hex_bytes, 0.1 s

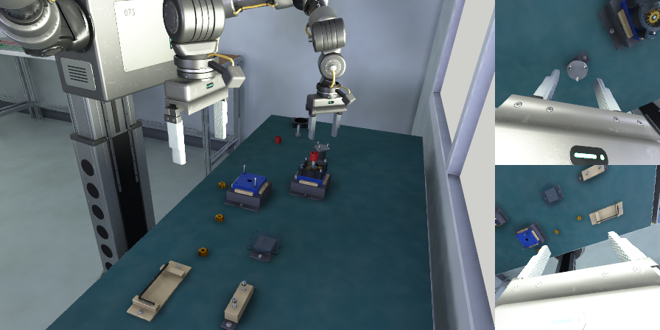R -80 259 569, 0 100 0, -50 0 -86, 110. L 234 418 995, 0 100 0, -96 0 -27, 66. Base. Camera 515, 0 47 88, 100 -1 0

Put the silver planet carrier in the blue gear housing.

8008008008008008000008017FF856800802843672800800800
